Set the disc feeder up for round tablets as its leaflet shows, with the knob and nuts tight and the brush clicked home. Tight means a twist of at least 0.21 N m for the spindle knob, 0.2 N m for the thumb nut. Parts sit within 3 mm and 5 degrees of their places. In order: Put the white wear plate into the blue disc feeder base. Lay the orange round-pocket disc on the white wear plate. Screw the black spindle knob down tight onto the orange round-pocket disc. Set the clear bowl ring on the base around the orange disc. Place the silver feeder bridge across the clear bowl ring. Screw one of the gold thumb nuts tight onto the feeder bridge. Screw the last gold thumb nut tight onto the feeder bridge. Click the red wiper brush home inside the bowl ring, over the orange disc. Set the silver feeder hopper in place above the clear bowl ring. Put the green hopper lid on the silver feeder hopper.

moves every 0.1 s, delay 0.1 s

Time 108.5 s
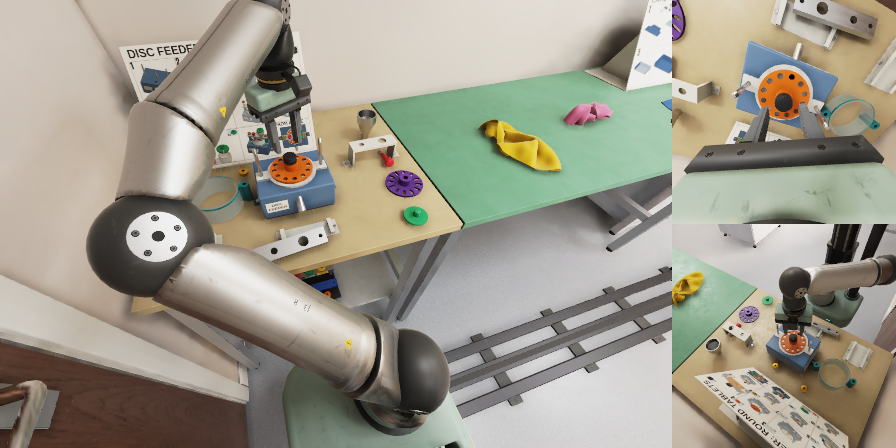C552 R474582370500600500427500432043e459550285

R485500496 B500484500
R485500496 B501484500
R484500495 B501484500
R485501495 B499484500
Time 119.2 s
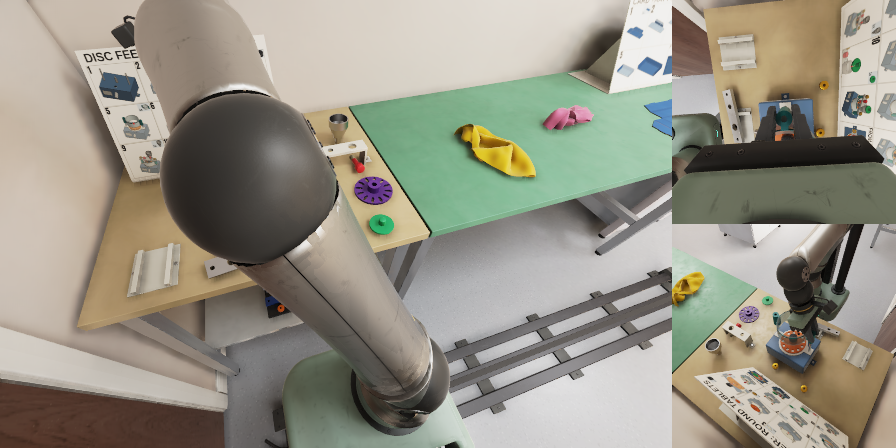C552 R436572358467594490470500595021e491525281

R501504500
R500506500
R500504500
R500501500
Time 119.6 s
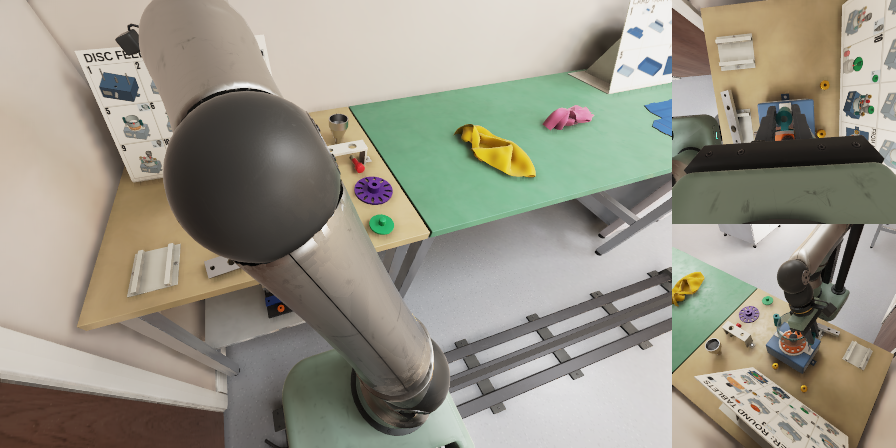C552 R437575358466594490470500596021e491525281

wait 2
R501501501
R501503501
R499503499
R498502496
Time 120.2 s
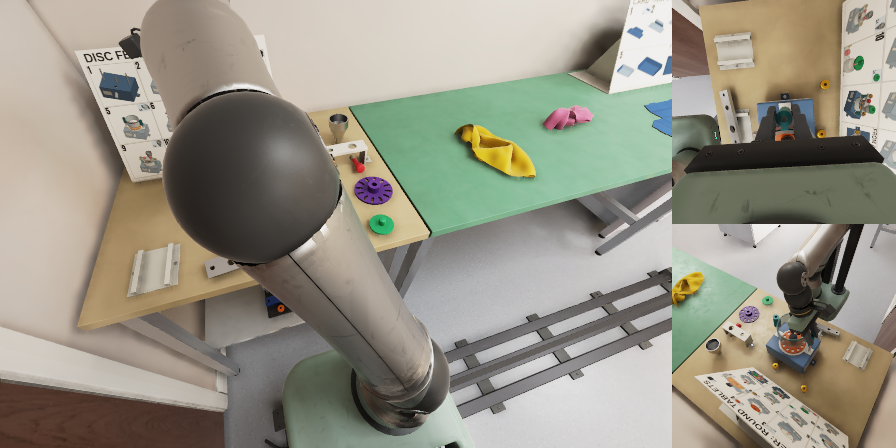C552 R437576359466594490471500596021e491525281

R501501497
R502501499
R500501500
R497501501
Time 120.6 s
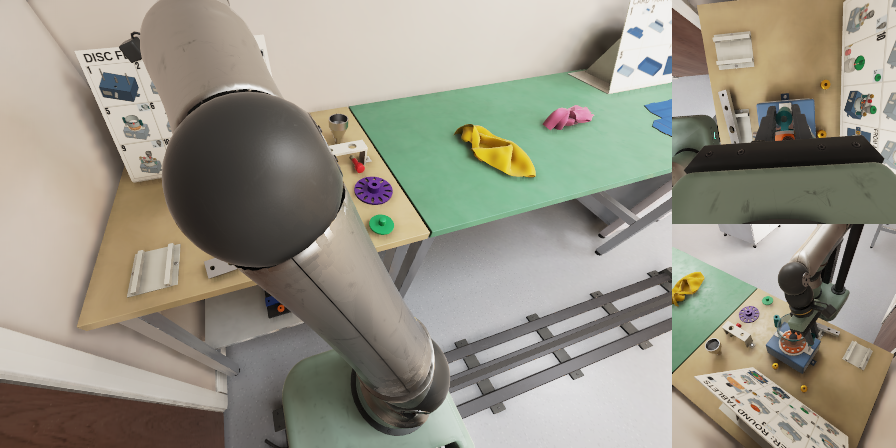C552 R437576358466594490470499596021e491525280

R499501502
R501501501
R501503500
R500503499
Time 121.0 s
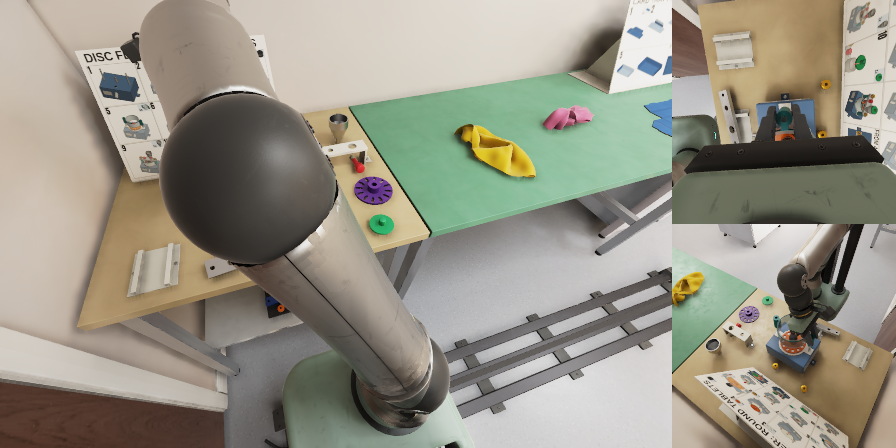C552 R437577359466594490471500596021e490526281

hold
R500500499
hold
hold
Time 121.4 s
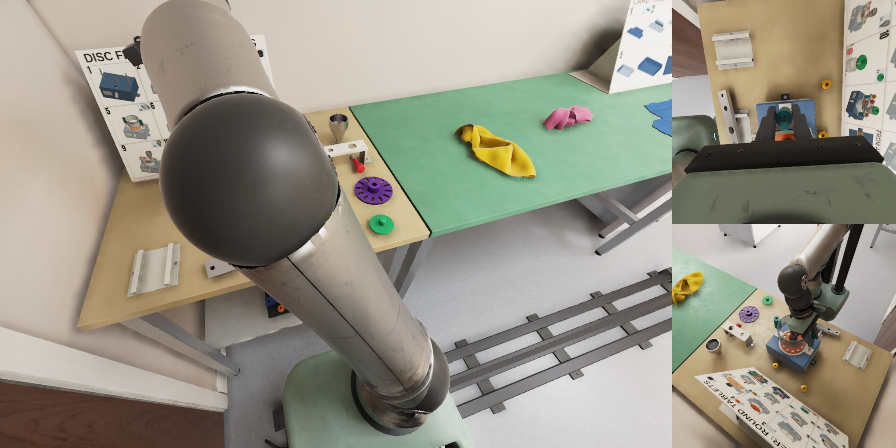C552 R437578358466594490470499596021e491525280

R500505500
R500510500
R500515500
R500517499
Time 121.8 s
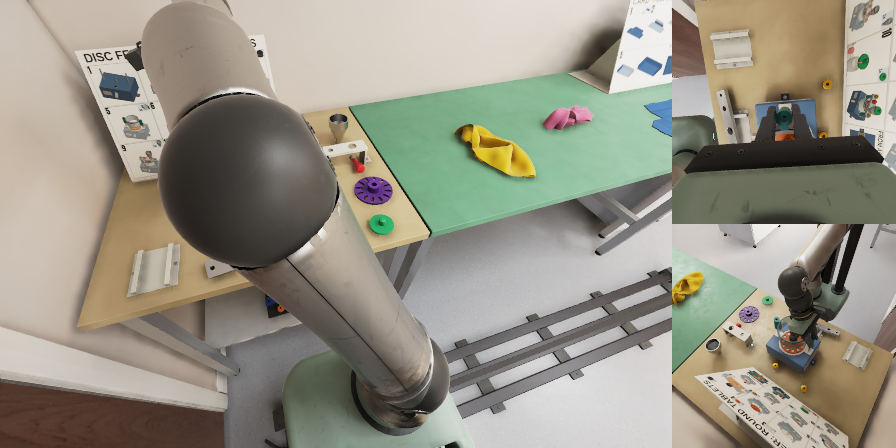C552 R437581358466594490471500596021e490526280

R500518500
R500518500
R500515500
R500510499
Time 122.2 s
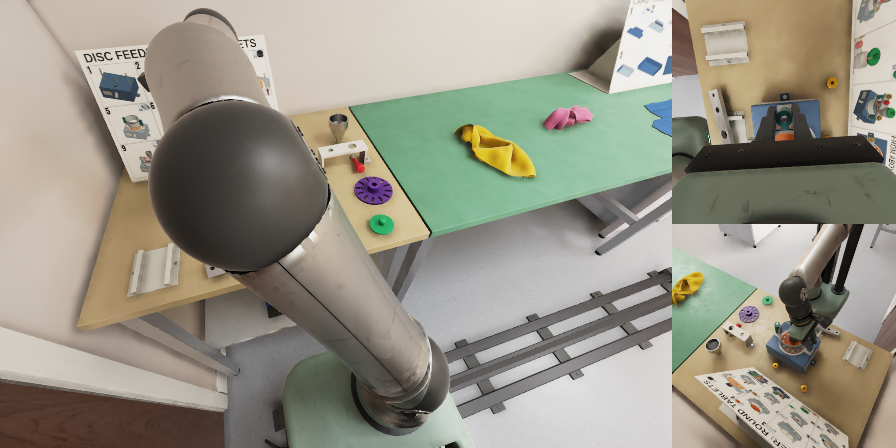C552 R436589358467594490470500596021e488526280

R500506499
R500504500
hold
R500502500500500500515
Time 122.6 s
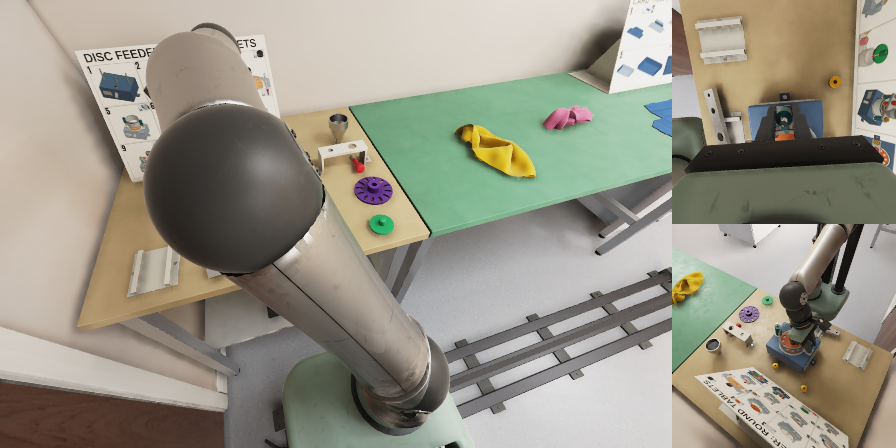C552 R437591358467594490470500596021e488527280

hold
hold
hold
hold
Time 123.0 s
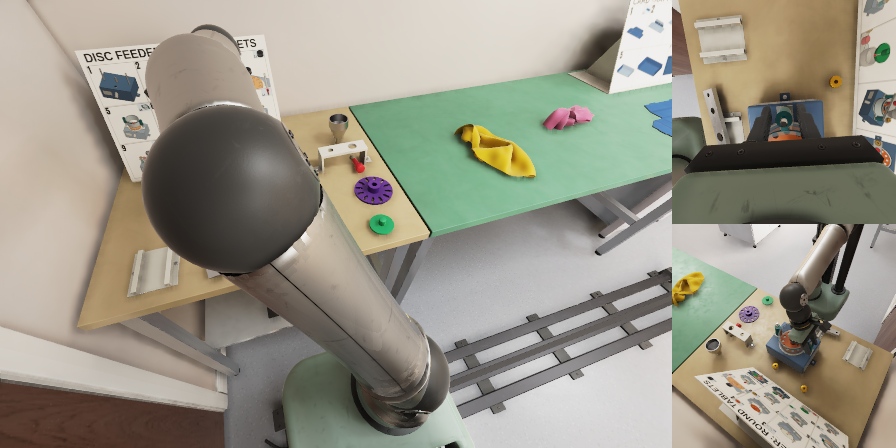C552 R436592358467594490470500596036e488527280

hold
R502493500
R505485501
R509476501
R511471498501499501500e518492498
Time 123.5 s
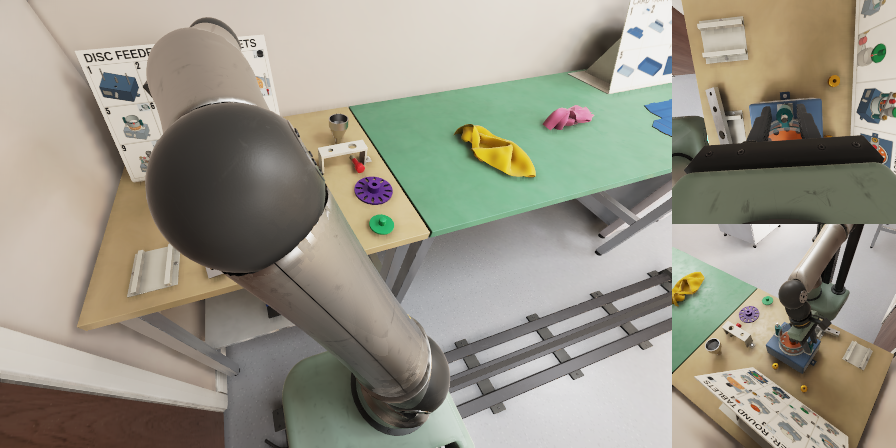C552 R438587359467594490470500596036e490526280

R512474489502499502500e529487491
R512480481503499502519
R511491476504498503500
R511500475505498503500
